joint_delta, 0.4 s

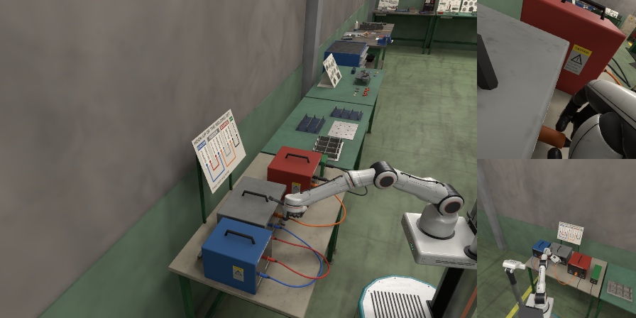R joints -10 59 57 -68 93 110, 795 -34 60, 23 -10 -97, -33 -94 2, 16, tips 22 39 154, 25 91 156, 9 63 91, -14 61 80, -33 59 73. Torso joints 559. Base. Camera 793 1402 1318, 15 -84 -52, -99 -16 -3

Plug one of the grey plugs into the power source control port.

R500500500500500500501t502500501i500504500m499499512r500496511l502498507 B500500500
